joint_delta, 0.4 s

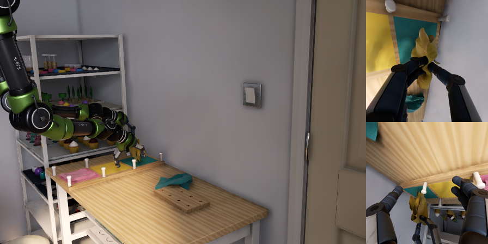R joints -21 7 71 -36 -25 -102, 609 -9 878, 35 39 -85, -91 38 -20, 100, tips 0 -59 146, 12 58 147, -12 58 147. L joints -9 12 69 -45 -13 -132, 705 148 927, 53 0 -85, 85 1 53, 0, tips 0 9 147, 12 -6 148, -12 -7 148. Torso joints 788. Base. Camera -136 -1402 1383, 59 78 -21, 80 -61 -3

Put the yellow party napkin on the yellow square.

R499500500499500501501t500500500i500500500m500501500 L496476508435508567500t500483492i500514494m500513494 B500500500
